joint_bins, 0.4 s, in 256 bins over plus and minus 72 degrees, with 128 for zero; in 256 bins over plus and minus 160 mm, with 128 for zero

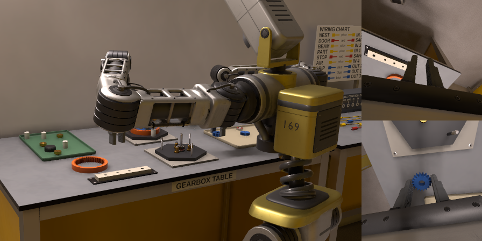R joints 88 54 -90 117 -91 90 -18, 386 -201 933, -1 0 -100, 99 -14 -1, 38. L joints 113 82 -97 126 102 -101 42, 320 330 1021, 0 0 -100, 4 100 0, 20. Torso joints 398. Base. Camera -666 1165 1409, 65 -72 -25, -73 -68 4

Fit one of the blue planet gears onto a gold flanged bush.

127 98 129 107 127 129 150 65 128 128 128 128 128 128 128 46 128 128 128 128
